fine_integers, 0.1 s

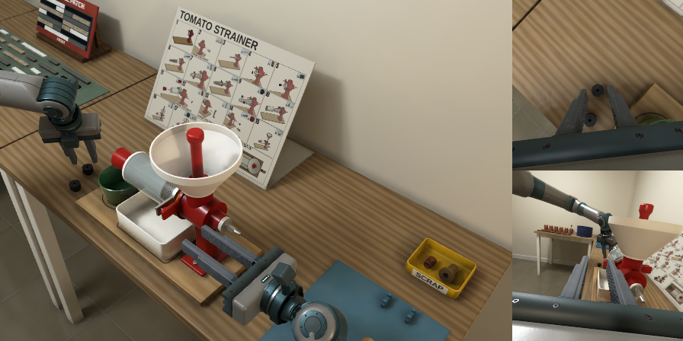R 487 -53 218, 0 100 -1, 100 0 0, 35. L 583 472 61, 24 29 -93, 76 -65 0, 39. Base. Camera 93 -508 888, 58 49 -65, 65 -76 2
48729,-5346,21803,-12181,-12104,-12069,3451,58334,47219,6086,-26644,-12325,-5143,3873,0,0,0

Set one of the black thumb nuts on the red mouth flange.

48720,-5331,21805,-12178,-12100,-12069,3451,58437,47424,5256,-26648,-12328,-5139,3873,1,0,0
